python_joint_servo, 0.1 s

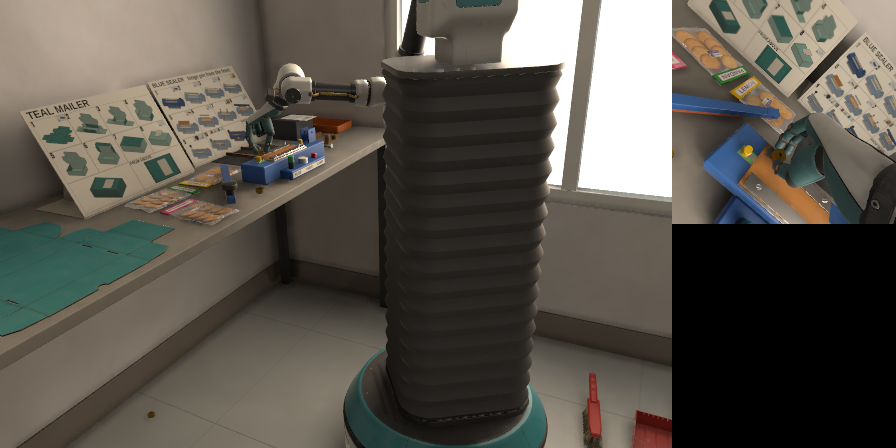R joints 1 19 95 1 -64 32, 452 -383 867, 0 1 -100, 90 -44 0, 14, tips 16 33 123, 24 63 125, 6 63 125, -10 41 57, -22 41 52. Torso joints 459. Base. Camera 395 1231 1277, -9 -92 -38, -99 11 -5
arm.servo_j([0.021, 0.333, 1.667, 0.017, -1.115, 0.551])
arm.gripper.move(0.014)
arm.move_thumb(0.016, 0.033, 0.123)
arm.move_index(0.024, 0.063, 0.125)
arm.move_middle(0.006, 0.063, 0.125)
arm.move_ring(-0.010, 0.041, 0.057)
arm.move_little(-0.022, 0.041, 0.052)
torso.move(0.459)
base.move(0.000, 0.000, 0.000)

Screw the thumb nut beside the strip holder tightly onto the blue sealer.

arm.servo_j([0.122, 0.187, 1.545, -0.356, -1.299, 1.011])
arm.gripper.move(0.000)
arm.move_thumb(0.017, 0.038, 0.122)
arm.move_index(0.023, 0.058, 0.124)
arm.move_middle(0.006, 0.059, 0.123)
arm.move_little(-0.021, 0.041, 0.051)
